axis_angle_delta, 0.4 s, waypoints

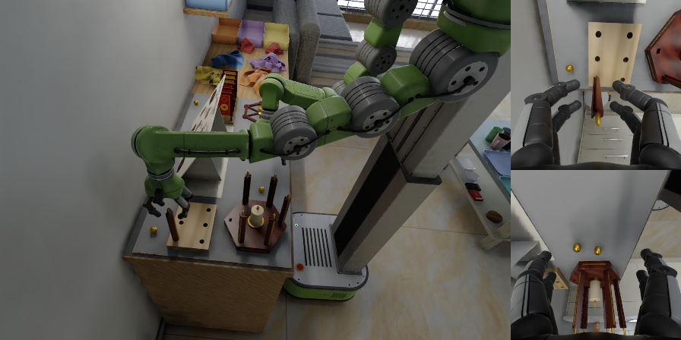R 406 14 926, 2 43 -90, -100 4 0, 126, tips 19 -74 147, 18 74 147, -18 74 147, -18 -74 147. L 674 296 973, 0 0 -100, -100 3 0, 47, tips 18 31 147, 18 -31 146, -18 -31 147, -18 31 146. Base. Camera 475 736 1645, -4 -68 -74, -100 -3 8

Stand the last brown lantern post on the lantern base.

right position: 0.0 0.0 0.0; index: 0.0 0.0 0.0; middle: 0.0 0.0 0.0; ring: 0.0 -0.1 0.0
left position: -0.2 0.0 0.0; rotation: 0.10 -0.68 -0.72 0.1; gripper: 4.7; thumb: 0.0 0.0 0.0; index: 0.0 0.0 0.0; middle: 0.0 0.5 0.0; ring: 0.0 -0.5 0.0
base: 0.0 0.0 0.0
